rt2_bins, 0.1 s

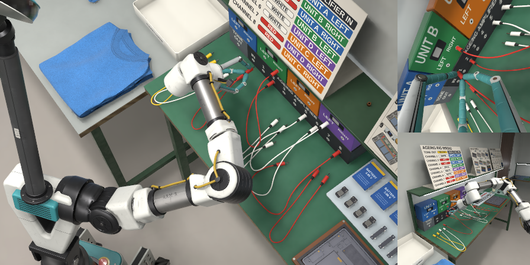R 689 -425 116, 63 -44 -64, -52 37 -77, 13, tips 0 -25 199, 7 0 197, -7 0 197. Base. Camera -341 -786 1829, 41 22 -89, 33 -94 -9

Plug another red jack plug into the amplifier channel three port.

0 121 113 130 128 128 128 232 128 128 128 128 128 128 128 128 128 128 128 128
